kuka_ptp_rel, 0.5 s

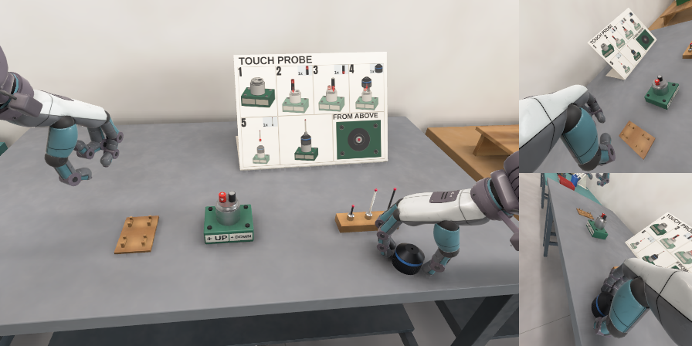R joints 59 70 -61 136 -144 59 -132, 517 -211 875, 0 0 -100, 92 39 0, 54, tips 22 20 153, 34 94 155, 9 94 154. L joints 90 49 -60 83 86 -65 -20, 839 269 1015, 0 0 -100, -68 73 0, 13, tips 24 -35 133, 26 -82 136, 9 -55 93. Torso joints 481. Camera 298 224 1343, 72 -38 -58, -46 -89 1

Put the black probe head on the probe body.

R: GRIP(29.6)
R: SET_thumb({thumb_x -0.6, thumb_y 6.7, thumb_z -0.9})
R: SET_index({index_x 0.1, index_y -6.6, index_z -0.9})
R: SET_middle({middle_x 0.0, middle_y -5.9, middle_z -0.9})
